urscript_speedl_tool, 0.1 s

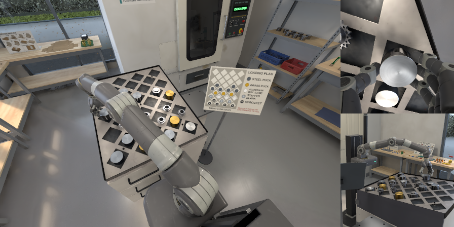R -485 687 634, -5 99 10, -100 -5 6, 68, tips 0 -44 176, 30 35 177, 0 47 179, -30 37 178. Base. Head -27 48. Camera 797, 0 74 67, 100 0 0

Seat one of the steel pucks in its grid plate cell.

speedl(in_tool([0.010, -0.005, 0.073, 0.00, 0.00, 0.00]), a=5)
rq_move(166)
set_thumb([0.000, 0.000, 0.000])
set_index([0.000, 0.000, 0.000])
set_middle([0.000, 0.000, 0.000])
set_ring([0.000, 0.000, 0.000])
set_base([0.000, 0.000, 0.00])
set_head([0.00, 0.00])
